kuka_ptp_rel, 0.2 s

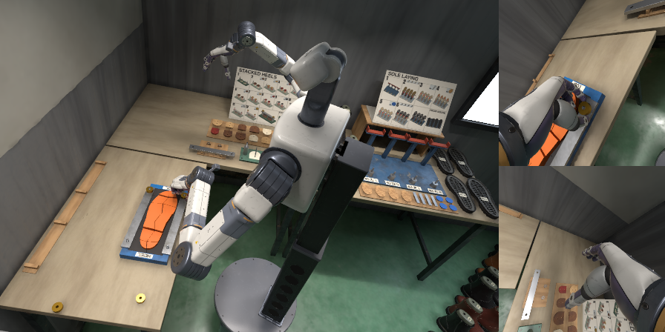R joints 72 62 -43 112 -112 94 -141, 538 -317 432, 0 0 -100, 100 0 0, 96, tips 15 -12 123, 21 106 124, 4 106 125, -13 107 122, -28 104 102. L joints 22 30 -61 115 5 -75 55, 438 61 51, 0 0 -100, -98 21 0, 18, tips 9 -24 125, 20 -68 125, 7 -45 70, -10 -41 62, -22 -41 55. Torso joints 815. Camera -39 786 1066, 22 -70 -68, -89 -43 16

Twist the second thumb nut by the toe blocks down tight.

L: GRIP(11.9)
L: SET_thumb({thumb_x 0.9, thumb_y -6.9, thumb_z -0.9})
L: SET_index({index_x 0.0, index_y 6.6, index_z -0.9})
